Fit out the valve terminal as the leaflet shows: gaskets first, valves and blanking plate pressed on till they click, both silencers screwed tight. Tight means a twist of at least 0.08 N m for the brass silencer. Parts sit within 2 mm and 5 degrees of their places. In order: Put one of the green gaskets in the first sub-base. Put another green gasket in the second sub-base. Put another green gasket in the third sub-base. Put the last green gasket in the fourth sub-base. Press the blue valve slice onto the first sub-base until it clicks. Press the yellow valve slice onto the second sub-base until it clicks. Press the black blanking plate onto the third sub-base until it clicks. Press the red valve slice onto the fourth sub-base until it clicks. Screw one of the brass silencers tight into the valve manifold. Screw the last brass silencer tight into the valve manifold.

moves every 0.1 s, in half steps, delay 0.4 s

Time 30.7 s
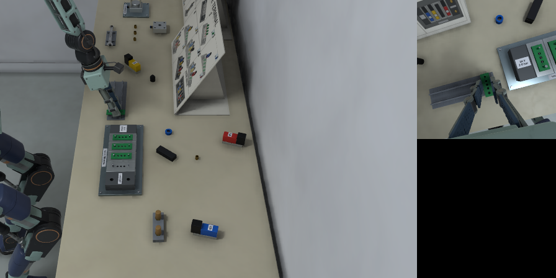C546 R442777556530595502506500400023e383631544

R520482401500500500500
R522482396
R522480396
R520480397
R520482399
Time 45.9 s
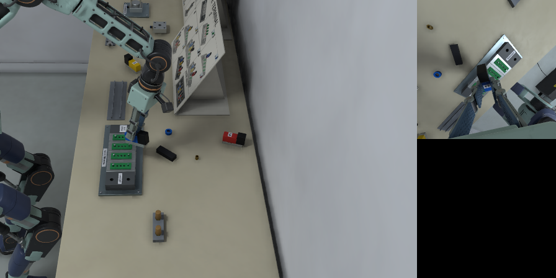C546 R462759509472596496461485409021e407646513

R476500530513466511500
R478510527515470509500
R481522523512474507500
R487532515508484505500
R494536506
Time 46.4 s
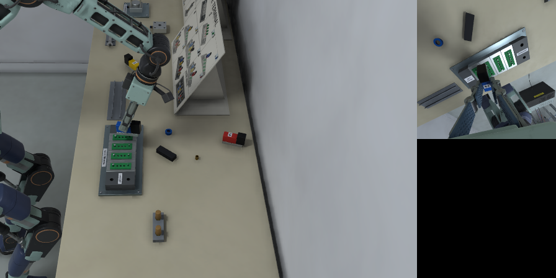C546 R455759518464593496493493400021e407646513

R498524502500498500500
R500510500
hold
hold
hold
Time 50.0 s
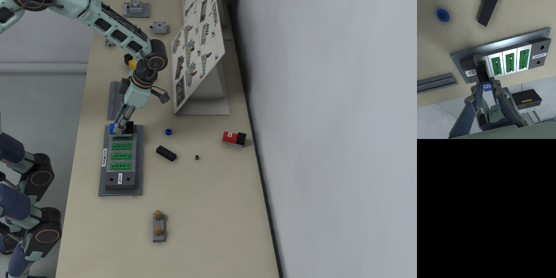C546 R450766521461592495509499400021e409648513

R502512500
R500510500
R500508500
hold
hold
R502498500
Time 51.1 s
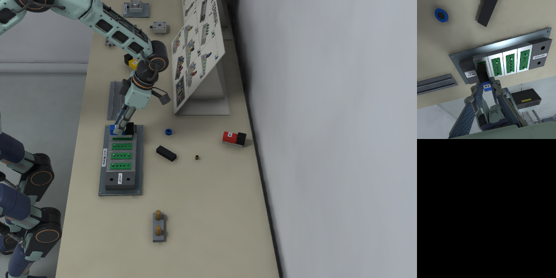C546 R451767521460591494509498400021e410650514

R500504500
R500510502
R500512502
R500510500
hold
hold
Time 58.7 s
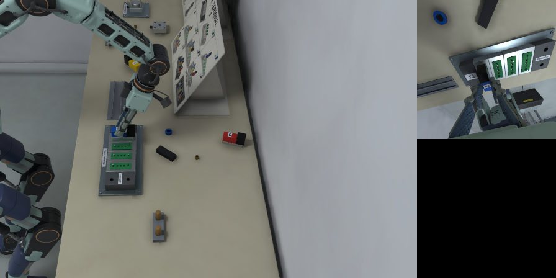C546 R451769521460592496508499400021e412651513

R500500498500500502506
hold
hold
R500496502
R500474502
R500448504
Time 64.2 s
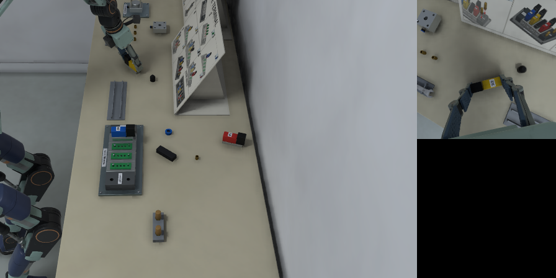C546 R449780620526594522568498427072e397647561

R502450462500522508500
R503474448501530510500e494480464
R504488440499536512500e494486472
R504492436497538512500e491488481
R502494440499536510500
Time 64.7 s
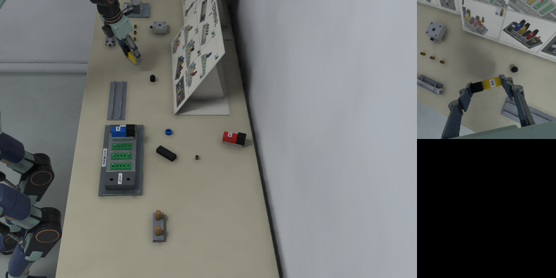C546 R449766617526594521563500422072e392639552

R504494438498536508500
R502494438496538508500
R502492440496538508500
R504492438496536506500
R504492436496536506500
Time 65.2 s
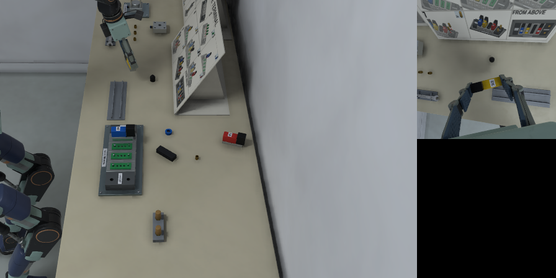C546 R450763602522597513537504407072e390636547

R502494438496538506500
R504492440496538504500
R504492438494538504500
R502492438494538504500
R502494438496536502500
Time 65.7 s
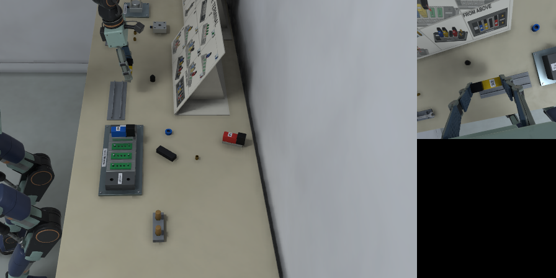C546 R450761585519598504503504400072e387633544

R502492438496536500500
R504492438494538500500
R504492440492538502500
R504494440494536500500
R502492438494536498500
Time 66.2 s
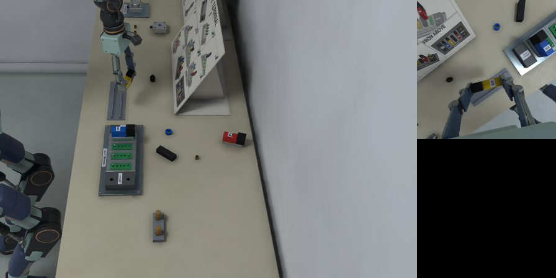C546 R451759568515599495468500405072e384631542

R502492438494538498500
R502492440494538498500
R504492438492538497500
R504492438492536496500
R502492440492536496500
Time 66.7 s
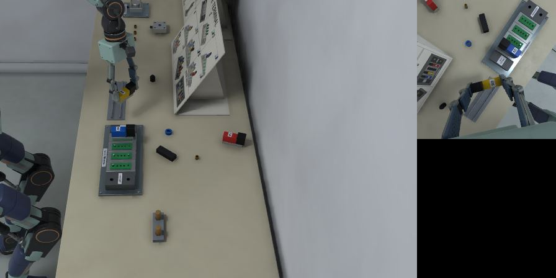C546 R452757552512598486437496422072e383630540

R502494438492536495500e505500492
R504492438492536495500e505500492
R504492438492536495500
R502492440492536493500
R502496442492534493500
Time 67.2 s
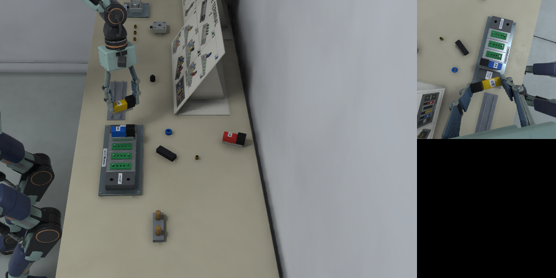C546 R452755533507597476412494452072e383629539

R503508448494530492500
R503524458494524494500
R501540476496514496500
R499548490
R498548498
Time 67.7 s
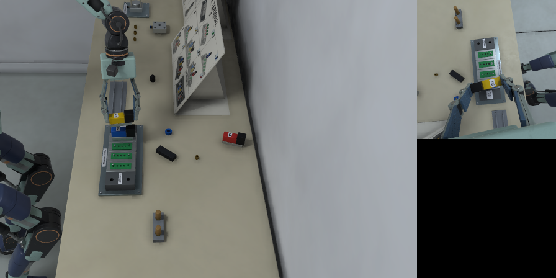C546 R453754517503594467401498484072e385630539

R500538500500500500500
R500522502
R500508502
hold
hold
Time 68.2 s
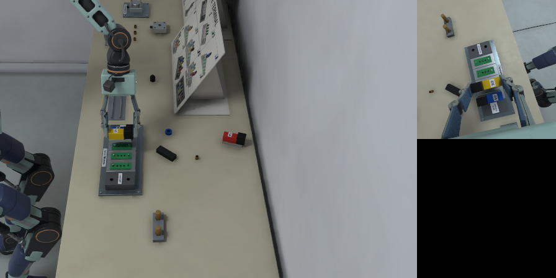C546 R453764512502594465400500493072e391635542

hold
R502506500502498500500
R504512500504498500500
R504516500
R502514502
R500514500
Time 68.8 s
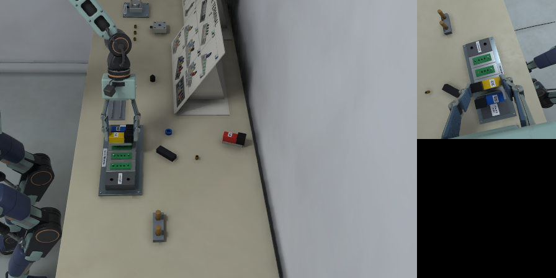C546 R453767512502594465400500493072e394636542

R498512500
hold
hold
R498502500
R498496500
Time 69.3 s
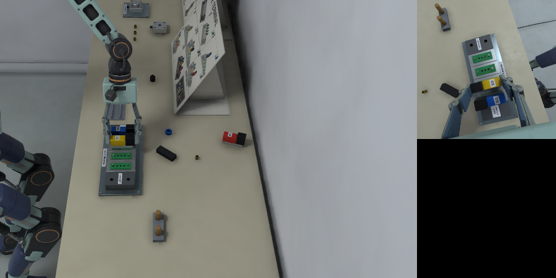C546 R454770512503594467400500492072e396638542

R498494500
hold
hold
R500496500
R500500500502500500514
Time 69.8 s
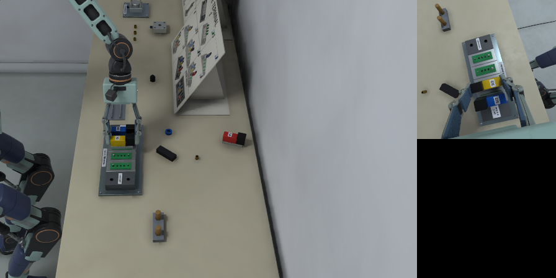C546 R454771512502594466400500492072e396638543

R500500500502500500508
hold
hold
R500496500
R500474500
R500448500500498500500
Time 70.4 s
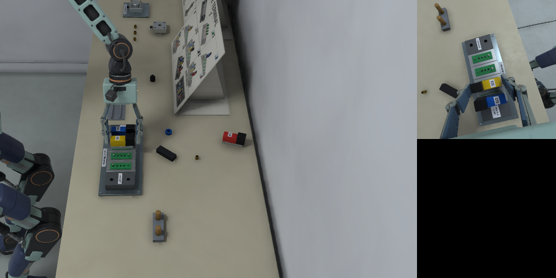C546 R454771512502594467400500492080e396638542

R504436500502490502500
R510444499504480506500
R516464499506472508500
R516486499506466508504
R518502499506464508500
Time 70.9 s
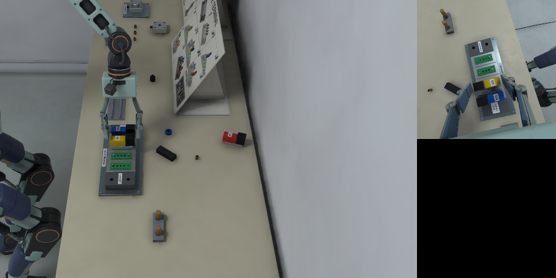C546 R454763512503594467400500491080e392635541

R518506499508464507500
R518506499508464507500
R516504499506464506500
R518506499506462504500
R518506499508462503500
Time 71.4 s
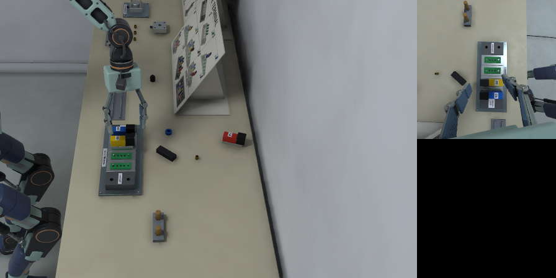C546 R458757512505596474408495462084e389632534

R518504499508462504500
R518504501506462504500
R518506501506462502500
R518506499506462502500
R518504499506464502500
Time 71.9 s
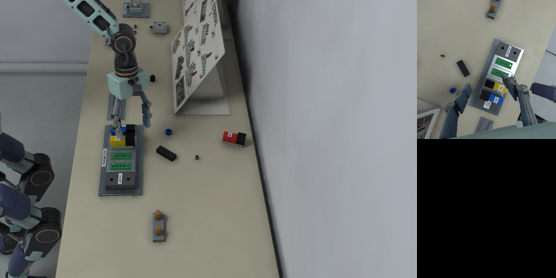C546 R463759512508598484429494430084e391633526

R518504499506464500500
R518506499506462500500
R518506499506462500500
R518506501506462498500
R518504499506462496500
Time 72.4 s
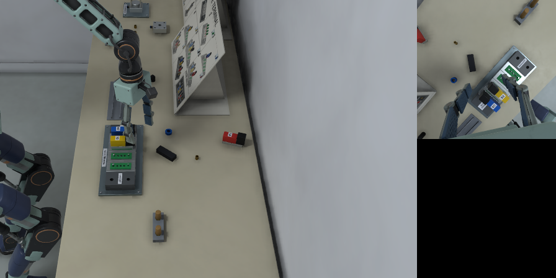C546 R468760512510599492458497409084e394634519

R516504499506462496500
R516504499506462496500
R518504499506464496500
R518504499504464496500
R518506499504462494500
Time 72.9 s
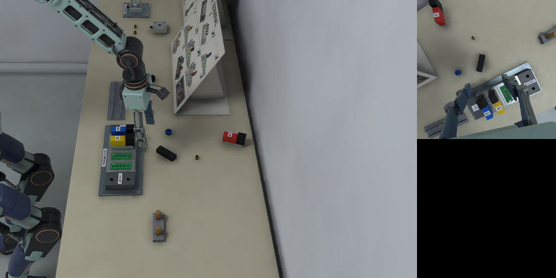C546 R473762511513599501494502400084e396637510

R518506499504462494500e505516456
R518504499503462492500e505518456
R518504499505464492500e504518462
R518504499505464492500e504520464
R518504499503462490500e504520462
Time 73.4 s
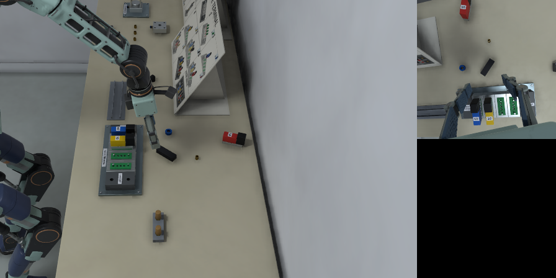C546 R477763511516598509526505403084e397640503

R516506501503462490500
R518506501503464490500
R518512499503466490500
R518520499503466488500
R512530499501474490500
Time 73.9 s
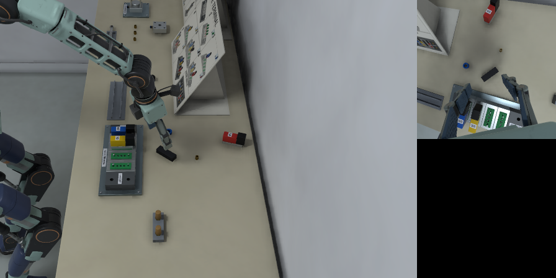C546 R482764511518597518558504419084e399645493

R506536500502486494500
R504524502500494498500
R502510500
hold
hold
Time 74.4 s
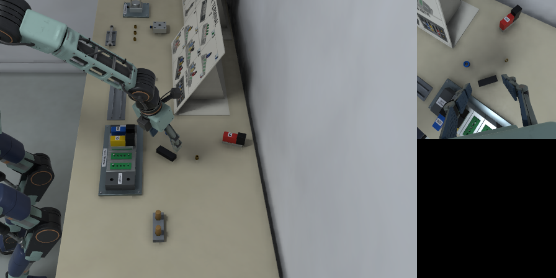C546 R486770511520595525579500439084e401652483

hold
R500514500500498498500
R498530500500496498500
R498538500
R500536502
R500534500
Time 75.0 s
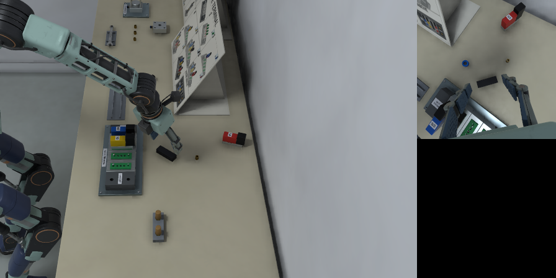C546 R486772511520595526580499440084e403655482

R500530498
R500516500
hold
hold
R500500500498500500460
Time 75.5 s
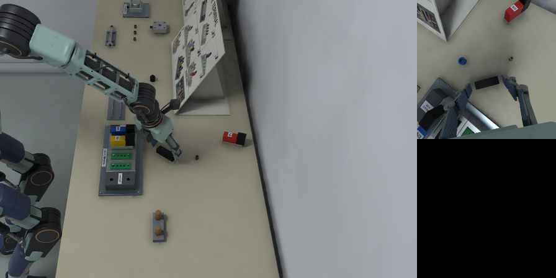C546 R486782511520594526581499441084e406660481

R500500500498500500460
R500500500500500500460
R500500498500500500460
R500500500500500500460
R500500500500500500490
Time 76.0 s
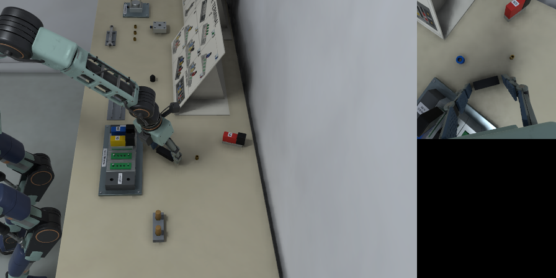C546 R486783511520595526581499441084e406660481

R500500500500500500490
R500500500500500500490
hold
hold
hold
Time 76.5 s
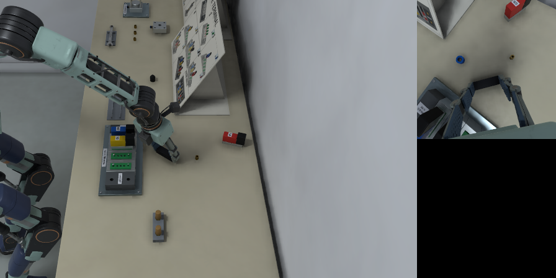C546 R486783511520595525581499441065e406660481

hold
R500478500
R500452500
R500430500
R500422500500498500500
R492420495500494500500
R480428493500488502500
R463452486500476502500
R451474481498466502500
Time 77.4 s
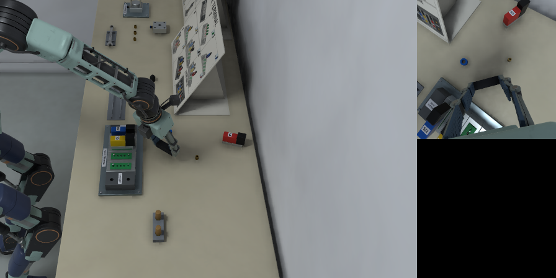C546 R486774511520595525581498441065e403655482

R443488478500464502500
R441492478500464502500
R441494480500464500500
R443494479500462500500
R441494478500462502500
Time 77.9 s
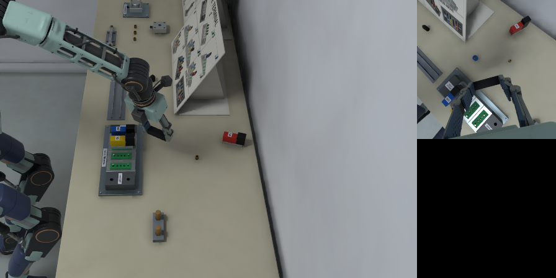C546 R477758508514595527591498459065e391647479

R443496479502464502500
R453508483502470500500
R463526486502478502500e490518471
R480542493502488502500e504526474
R492550497
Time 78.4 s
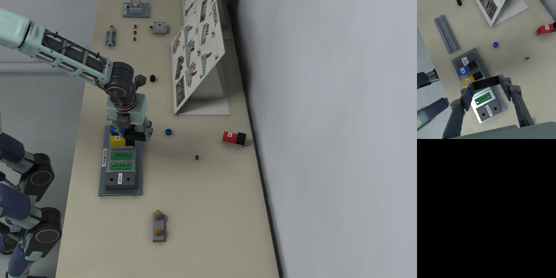C546 R460756502504595530600499492065e382645473

R498546500500498500500
R500538500
R500524500
hold
R500500500
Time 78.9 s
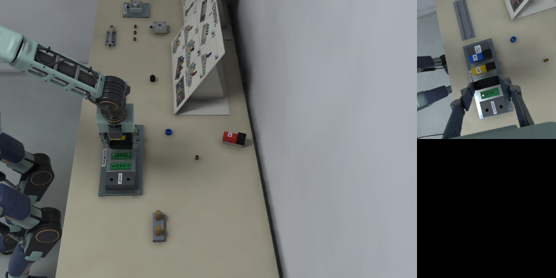C546 R454764499499595532600499506065e383650468

hold
hold
R498508500
R496514502
R496516502498500502500
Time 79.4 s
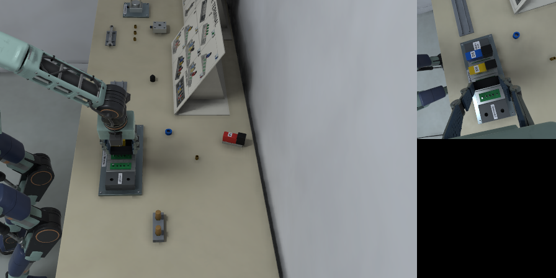C546 R454770499498595532600499507065e385652467

R498512500
hold
R500502498
hold
hold
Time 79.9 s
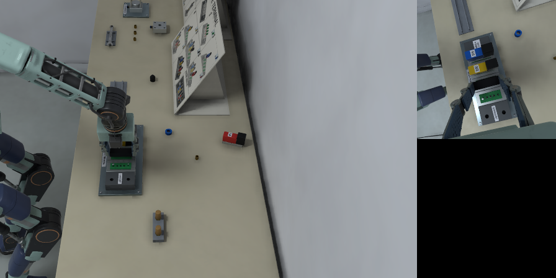C546 R453773500498595531600500507065e386653467

R500504500
R500508500
R500508500
R500508500
R502508500500500500500
hold
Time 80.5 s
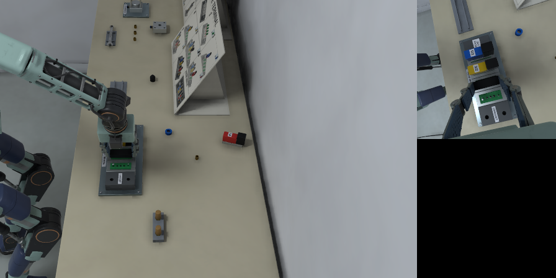C546 R453774500498595531600500507065e387654466

R502500498
R500494498
hold
hold
R500496500
R500500500500500500514
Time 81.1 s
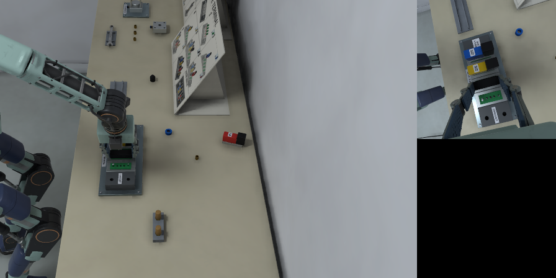C546 R453774500498595532600500507065e386654466

R500500500500500500507
hold
hold
R500496500
R500474500
